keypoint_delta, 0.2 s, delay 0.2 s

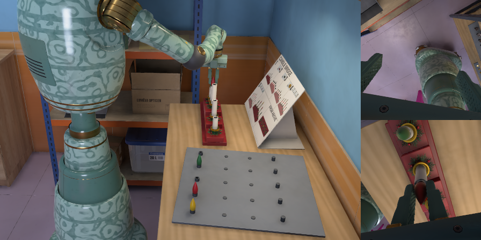R 158 673 1661, 0 100 0, 99 0 -13, 18. L -298 579 1891, 0 100 0, 73 0 -69, 110. Base. Camera 849, 1 47 88, 100 -1 0

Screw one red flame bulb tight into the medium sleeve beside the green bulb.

R500501500519499520480499478 L500500500 B500500500
